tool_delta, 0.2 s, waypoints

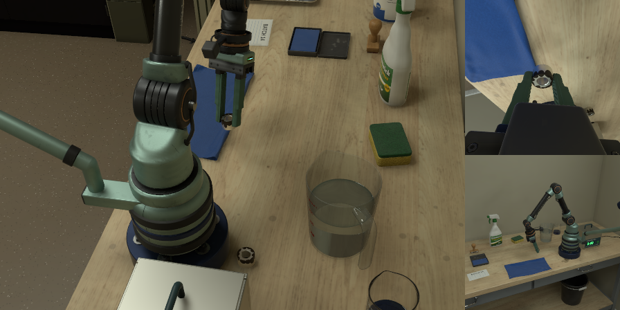R -59 749 902, -12 93 -34, 83 -10 -55, 28. Camera 825, -5 69 73, 100 7 0

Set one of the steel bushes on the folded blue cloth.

R527463484497501482490
